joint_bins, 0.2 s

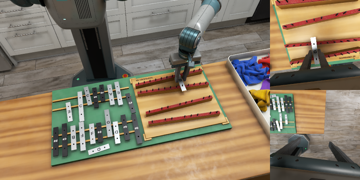R joints -16 135 28 111 132 -80 34, 480 -363 1141, 0 0 -100, 0 -100 0, 128. L joints 85 84 -88 119 88 -87 43, 444 495 868, 1 0 -100, 14 -99 0, 28. Torso joints 632. Base. Camera 1095 259 1727, -57 1 -82, 6 100 -3

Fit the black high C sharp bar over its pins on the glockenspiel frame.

128 128 128 128 128 128 128 255 129 128 129 128 129 127 128 71 128 128 128 128
